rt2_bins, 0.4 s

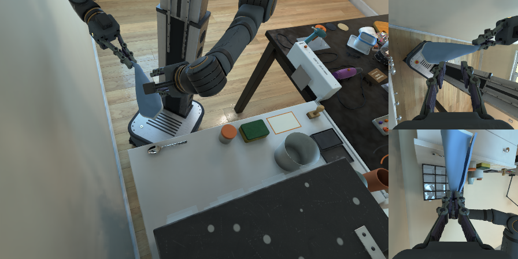R 280 7 980, 32 89 -33, -94 34 0, 3. L 305 120 978, -25 -66 -71, -47 -56 68, 35. Camera 655 334 1450, -48 -10 -87, -42 90 13

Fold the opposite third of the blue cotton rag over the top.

0 128 128 128 128 128 128 244 128 128 128 128 128 128 170
